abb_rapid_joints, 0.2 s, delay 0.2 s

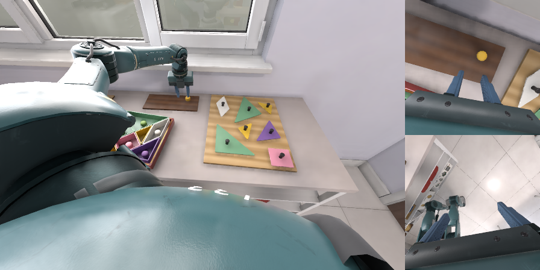R joints 50 91 -20 125 -71 113 -142, 287 -385 310, 0 0 -100, 0 -100 0, 110. L joints 82 63 -96 63 -93 71 -138, 519 539 81, 10 9 -99, 65 -76 -1, 40. Torso joints 342. Base. Head 40 50. Camera 88 49 526, 49 41 -77, 64 -77 0
T_ROB_R: MoveAbsJ [49.9,91.4,-20.0,125.1,-71.0,113.5,-141.7], vmax, fine, tool0;
T_ROB_R: g_MoveTo 110.0;
T_ROB_L: MoveAbsJ [82.5,63.2,-96.3,62.8,-92.7,71.0,-138.3], vmax, fine, tool0;
T_ROB_L: g_MoveTo 39.5;
Set_torso [342.3];
Set_base [0.0,0.0,0.0];
Set_head [39.9,50.0];

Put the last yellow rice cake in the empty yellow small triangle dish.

T_ROB_R: MoveAbsJ [49.9,91.5,-20.1,125.1,-70.9,113.4,-141.8], vmax, fine, tool0;
T_ROB_L: MoveAbsJ [79.4,55.0,-95.0,47.3,-89.3,69.1,-150.6], vmax, fine, tool0;
